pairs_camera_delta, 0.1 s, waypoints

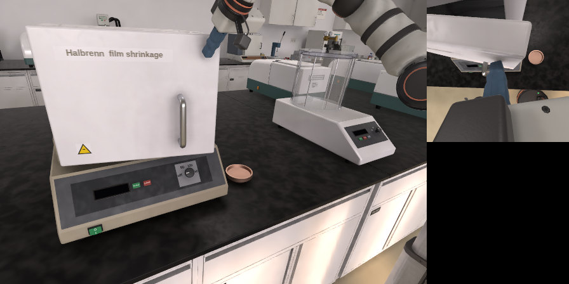R -11 -228 603, -45 46 77, 76 -26 60, 0. Camera 559, 5 -90 -43

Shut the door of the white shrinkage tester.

position x=-3 y=-8 z=+16 rotation rx=+0.7 ry=+2.5 rz=+1.9
